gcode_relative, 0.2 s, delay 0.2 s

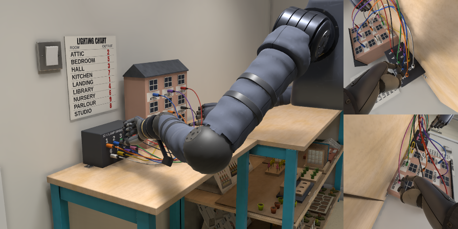R 641 -284 836, 90 -25 -36, 27 96 -1, 0, tips 32 78 94, 28 110 121, 6 40 64, -10 38 59, -22 37 55. L 609 258 880, 87 42 -27, -40 91 11, 0, tips 33 -78 94, 28 -106 124, 5 -40 64, -10 -37 58, -22 -38 55. Base. Camera -183 1057 1199, 57 -79 -21, -81 -58 -1

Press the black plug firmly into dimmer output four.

T1 G91 G1 X3.5 Y0.3 Z0.0
T1 M100 (index) 0.8 0.2 0.9
T2 G91 G1 X4.2 Y0.9 Z-0.2
